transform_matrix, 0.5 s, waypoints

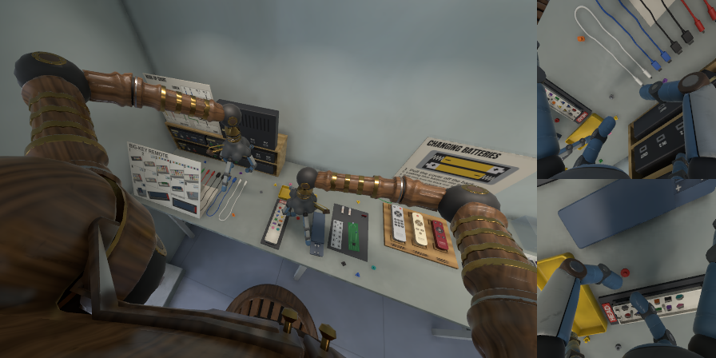R 536 30 48, 0 -1 -100, -50 87 -1, 23, tips 0 -22 163, 146 0 158, 0 21 162, -146 0 157. L 603 358 189, -1 0 -100, 1 100 0, 60, tips 0 40 171, 146 0 158, 0 -40 171, -147 0 157. Base. Head 20 52. Camera 108 28 839, 58 21 -79, 34 -94 0
right matrix: -0.866 -0.500 0.000 0.536 -0.500 0.866 -0.009 0.030 0.004 -0.008 -1.000 0.048; gripper: 0.023; thumb: 0.000 -0.022 0.163; index: 0.146 0.000 0.158; middle: 0.000 0.021 0.162; ring: -0.146 0.000 0.157
left matrix: -1.000 0.012 -0.011 0.603 0.012 1.000 0.002 0.358 0.011 0.002 -1.000 0.189; gripper: 0.060; thumb: 0.000 0.040 0.171; index: 0.146 0.000 0.158; middle: 0.000 -0.040 0.171; ring: -0.147 0.000 0.157
base: 0.000 0.000 0.000
head: 0.349 0.900

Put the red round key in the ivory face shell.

right matrix: -0.908 -0.419 -0.004 0.545 -0.419 0.908 -0.008 0.016 0.007 -0.006 -1.000 0.046; thumb: 0.000 -0.021 0.163; middle: 0.000 0.020 0.162; ring: -0.146 0.000 0.158
left matrix: -1.000 0.006 -0.002 0.605 0.006 1.000 0.003 0.358 0.002 0.003 -1.000 0.190; index: 0.146 0.000 0.157; middle: 0.000 -0.039 0.171; ring: -0.158 0.001 0.142
head: 0.347 0.900
